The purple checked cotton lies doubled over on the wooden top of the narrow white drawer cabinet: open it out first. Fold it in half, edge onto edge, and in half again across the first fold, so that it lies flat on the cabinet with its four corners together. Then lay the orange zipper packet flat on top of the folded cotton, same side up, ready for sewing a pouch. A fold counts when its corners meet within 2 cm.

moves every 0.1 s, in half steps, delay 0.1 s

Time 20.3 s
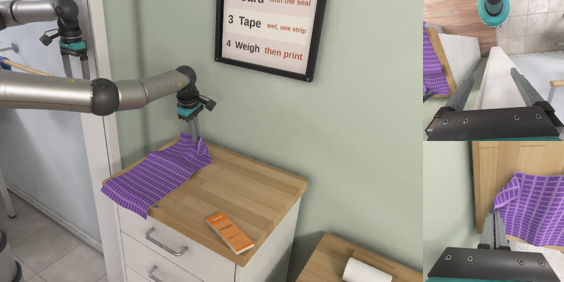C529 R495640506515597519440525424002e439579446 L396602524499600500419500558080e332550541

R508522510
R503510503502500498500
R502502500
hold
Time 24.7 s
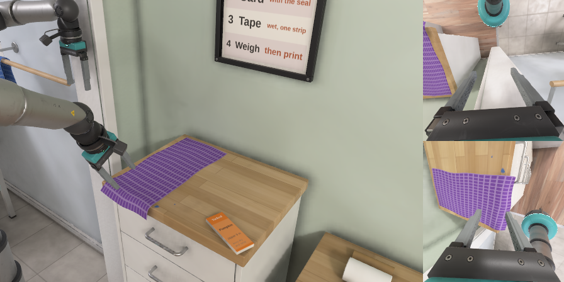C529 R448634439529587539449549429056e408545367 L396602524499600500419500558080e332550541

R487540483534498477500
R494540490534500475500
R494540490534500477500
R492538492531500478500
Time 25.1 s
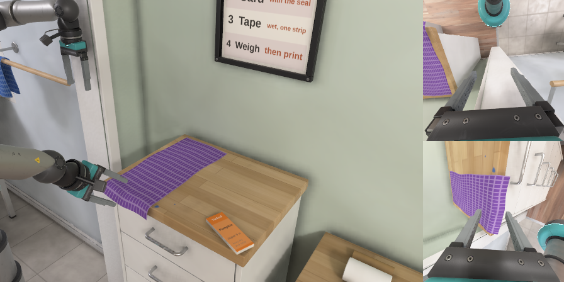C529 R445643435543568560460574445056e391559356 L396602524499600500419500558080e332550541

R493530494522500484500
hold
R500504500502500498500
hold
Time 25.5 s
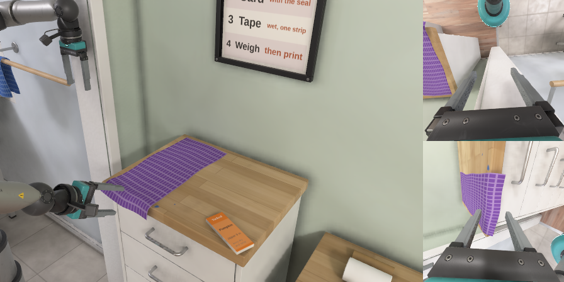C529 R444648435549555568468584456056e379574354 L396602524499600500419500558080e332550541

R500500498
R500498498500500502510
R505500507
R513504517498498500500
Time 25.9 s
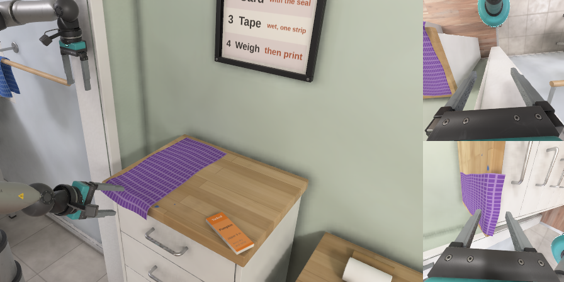C529 R444648435549555568468584456061e379574354 L396602524499600500419500558080e332550541

R519508525
R523510528
R520512529
R517512526
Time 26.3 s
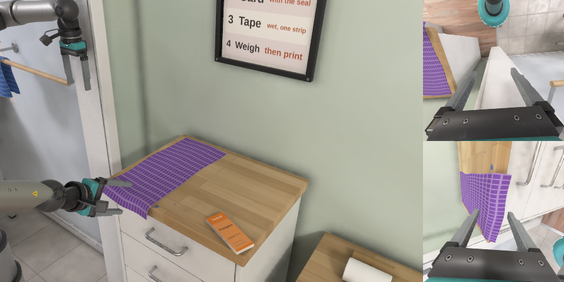C529 R448650440548555568468584455066e384578356 L396602524499600500419500558080e332550541

R513508517
hold
hold
R500500500500500500460
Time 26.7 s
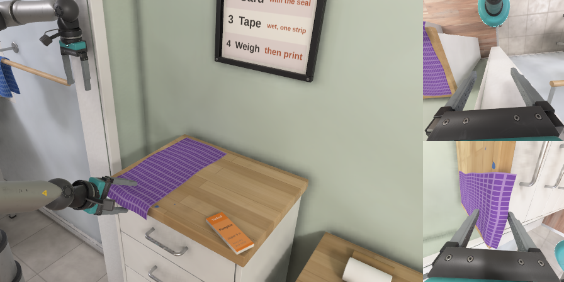C529 R450651443548555568468584455066e387582357 L396602524499600500419500558080e332550541

R498496498500500500460
R497490495500502500460
R495484495502502500460
R493482494500500500460
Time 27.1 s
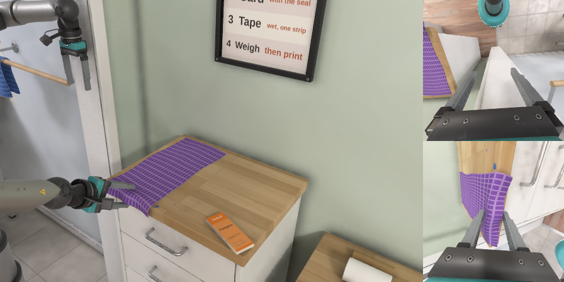C529 R450650443549555568468584456037e386581357 L396602524499600500419500558080e332550541

R495484495498500500490
R497488495498500502490
R499488496495500503491
R498490500493500505491
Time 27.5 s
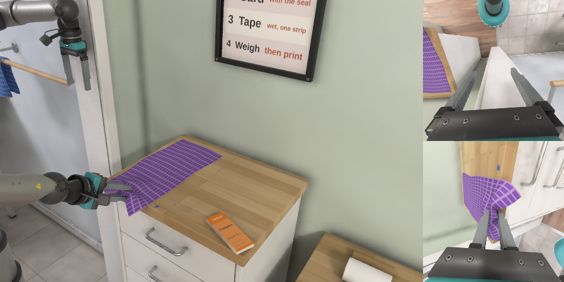C529 R449647441548556567467583454014e385577356 L396602524499600500419500558080e332550541

R500490502492500506495
R502490502492500506495
R503490505493500505500
R503490505495500505500
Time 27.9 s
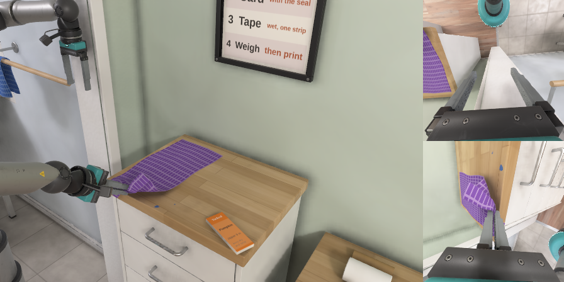C529 R449644442546562564464578450003e389571356 L396602524499600500419500558080e332550541

R501492504497500503500
hold
R500500500500500500490
hold
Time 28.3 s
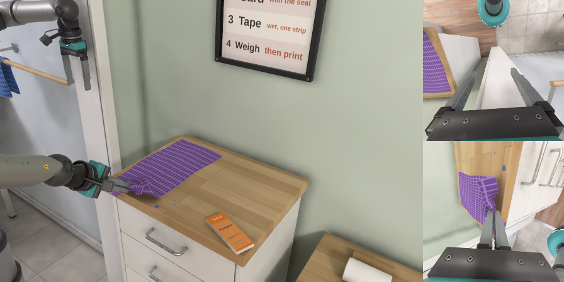C529 R450643442545564562463577448003e392569357 L396602524499600500419500558080e332550541

hold
hold
hold
hold
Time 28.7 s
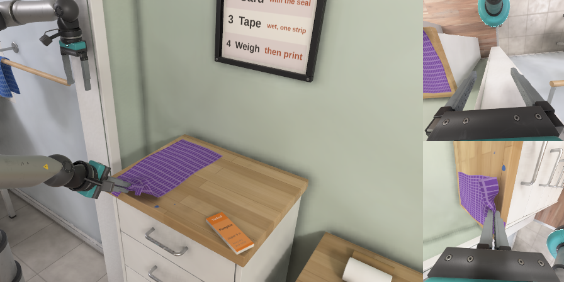C529 R450643442545564562463577448003e392569357 L396602524499600500419500558080e332550541

hold
hold
hold
hold
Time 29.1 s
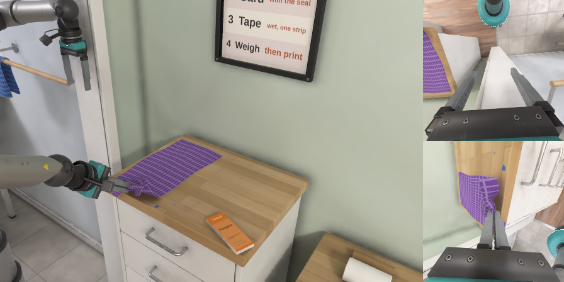C529 R450643442545564562463577448003e392569357 L396602524499600500419500558080e332550541

hold
hold
hold
R500496498502500498540
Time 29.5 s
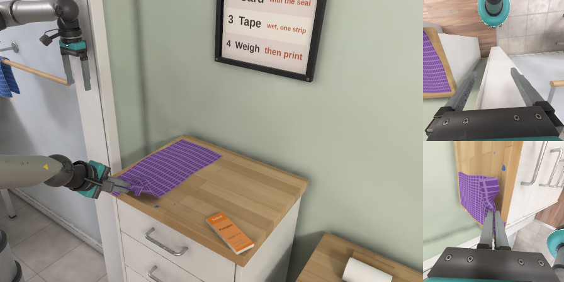C529 R450643442545564562463577448003e392569357 L396602524499600500419500558080e332550541

R497494495505498495540
R494494490510498492540
R490492488514496491540
R489492485514494491533
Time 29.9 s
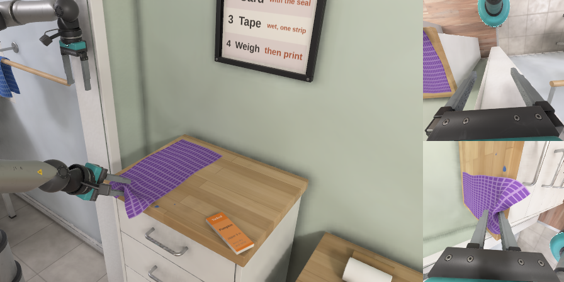C529 R449642441547558566466581452027e388569356 L396602524499600500419500558080e332550541

R489492485514496491500
R490494488514496491500
R492496490512496492500
R495498493507496495500
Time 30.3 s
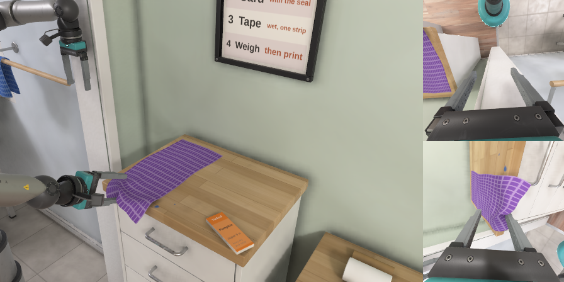C529 R446640438548548574474588460056e382570354 L396602524499600500419500558080e332550541

hold
hold
hold
hold
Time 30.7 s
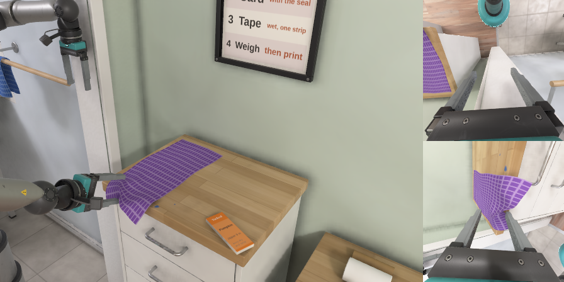C529 R446640437547546575476589461056e381571354 L396602524499600500419500558080e332550541

hold
hold
R493504494502498498524
R489508487503494497500
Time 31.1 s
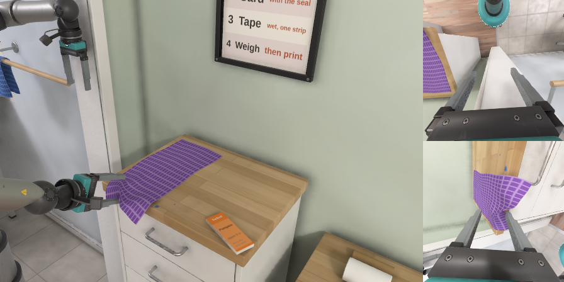C529 R446640437547545575476589462056e381571354 L396602524499600500419500558080e332550541

R489516487505494497500
R494526492504494499500
R500534500
R503538503
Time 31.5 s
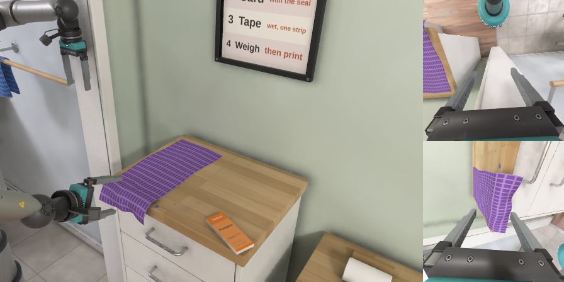C529 R444645435545542579479591463080e381572354 L396602524499600500419500558080e332550541

R503524503
hold
hold
hold
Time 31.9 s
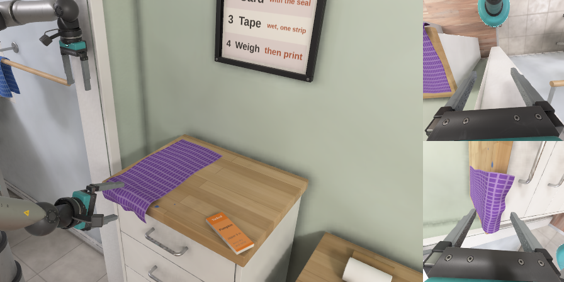C529 R444649436545542579479591463080e382577355 L396602524499600500419500558080e332550541

hold
hold
hold
hold
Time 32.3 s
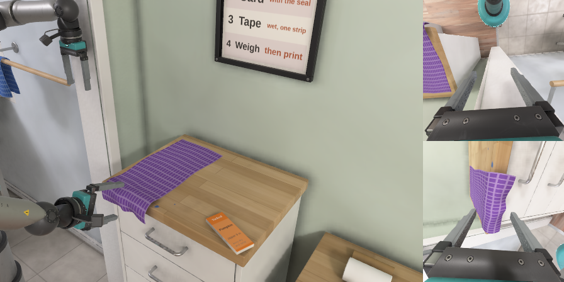C529 R444649436545542579479591463080e382576355 L396602524499600500419500558080e332550541

hold
hold
hold
hold
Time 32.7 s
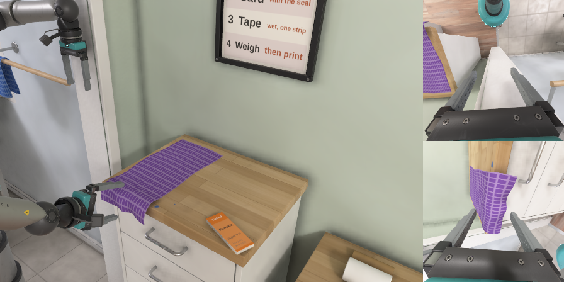C529 R444649436545542579479591463080e382576355 L396602524499600500419500558080e332550541

hold
hold
hold
hold
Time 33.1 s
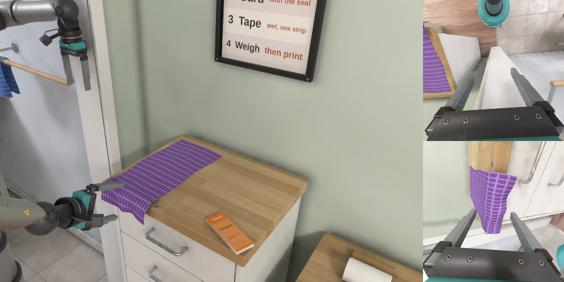C529 R444649436545542579479591463080e382576355 L396602524499600500419500558080e332550541

hold
R514506509e501520504
R526510520e498540508
R527510525e493550511
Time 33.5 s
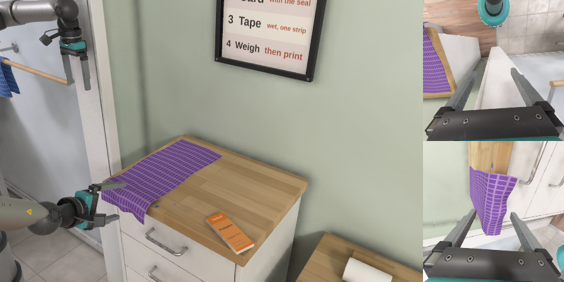C529 R446650437545542579479591463080e382578356 L396602524499600500419500558080e332550541

R520510521e483554513
R515510518e480552514
R511504513498502502500e490532510
R508496508498504502500
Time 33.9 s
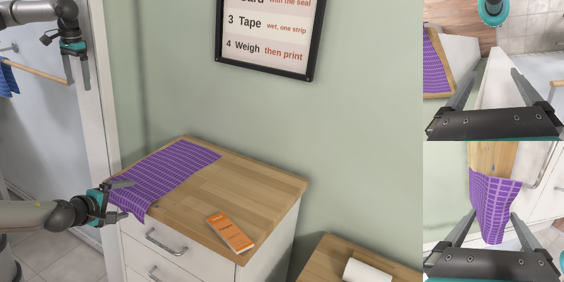C529 R451652442545542579479591464080e379589358 L396602524499600500419500558080e332550541

R500484500500506500500
R494474492500504500500
R491470486498504502500
R489468485495504503500
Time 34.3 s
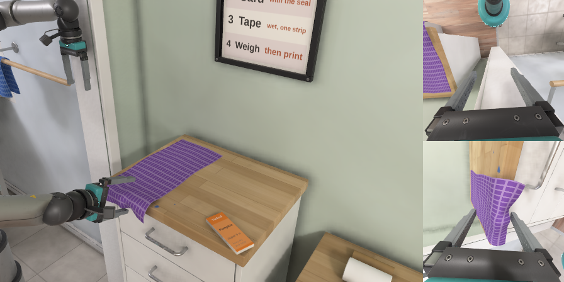C529 R451647441548543577478590464080e378588358 L396602524499600500419500558080e332550541

R492468490495504503500
R495468495493504505500
R500472500493506505500
R503478505495504505500
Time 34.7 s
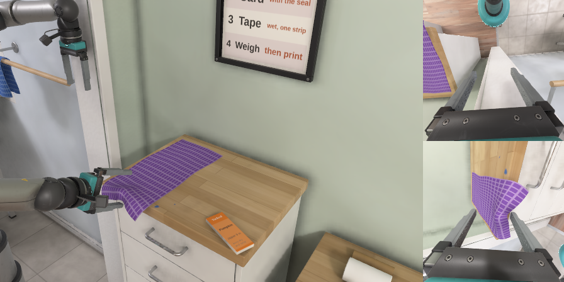C529 R449640439549548573473588460080e379577355 L396602524499600500419500558080e332550541

R503488505
hold
hold
hold
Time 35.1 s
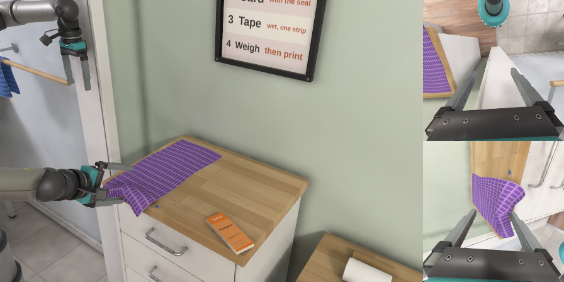C529 R450638440549550571471587459080e383571355 L396602524499600500419500558080e332550541

hold
hold
hold
hold
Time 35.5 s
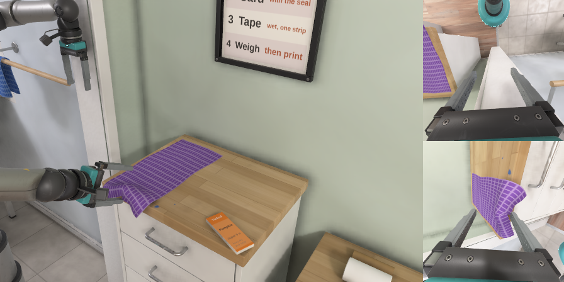C529 R450638440549550571471587459080e383571355 L396602524499600500419500558080e332550541

hold
hold
hold
hold
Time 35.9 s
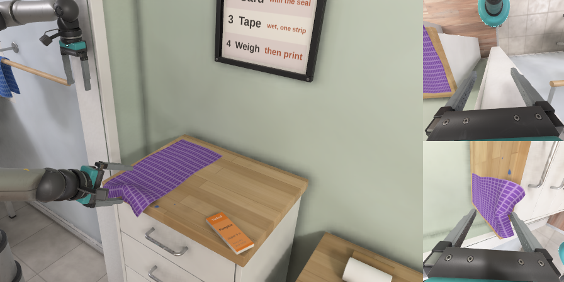C529 R450638440549550571471587459080e383571355 L396602524499600500419500558080e332550541

hold
hold
R485502482496498501500
R474502468493494503500
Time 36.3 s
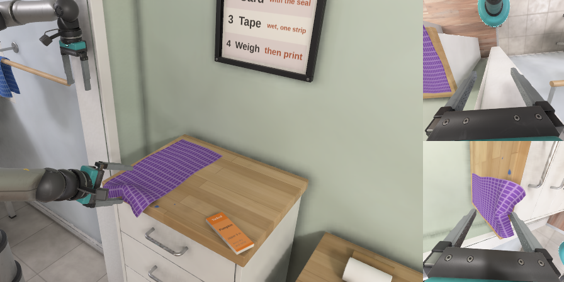C529 R449638439549550571471587459080e383571355 L396602524499600500419500558080e332550541

R481484473486492507500
R492468490479492514500
R499466506476494517500
R506478518479496514500
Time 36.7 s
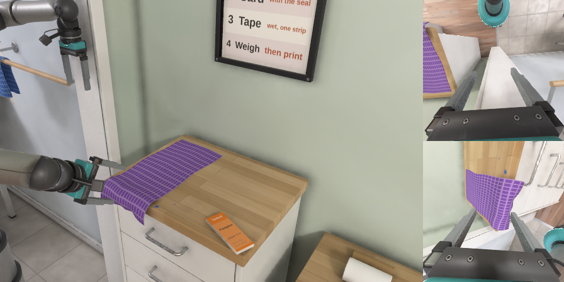C529 R446634435541562567468578447080e385556355 L396602524499600500419500558080e332550541

R511488523479498512500
R515492526479500512500
R517492526480500514500
R517494526480500514500
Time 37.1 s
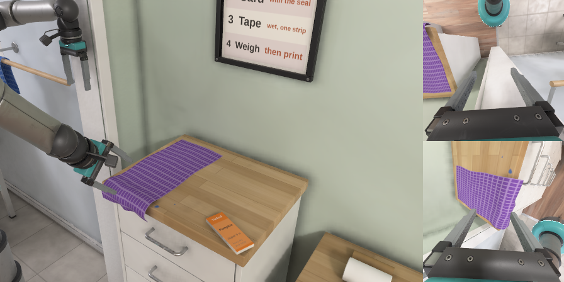C529 R449630440533576556462565435080e403535368 L396602524499600500419500558080e332550541

R520500529479502512500
R524504532479502510500
R523506534481502512500
R521506533481502512500
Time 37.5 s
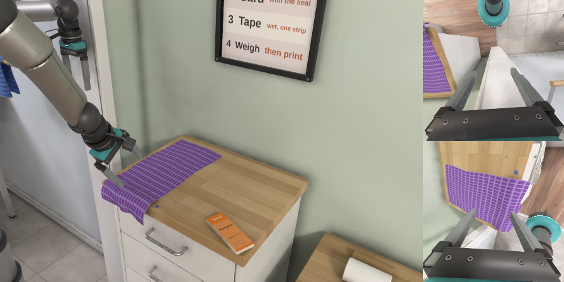C529 R454630446526586543455551426080e417522389 L396602524499600500419500558080e332550541

R523506534479502512500
R523506534479502512500
R523508534481502512500
R523508536481502512500e512500595
